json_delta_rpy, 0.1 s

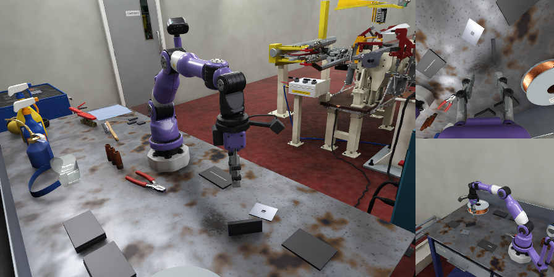R 245 -326 1044, -1 1 -100, 13 -99 -1, 40. Camera 260 -838 1366, -12 91 -41, 99 9 -8

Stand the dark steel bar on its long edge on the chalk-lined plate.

{"arm": {"position": {"x": 6.1, "y": -8.7, "z": -22.3}, "rotation": {"roll": 0.0, "pitch": 0.1, "yaw": 0.9}}}
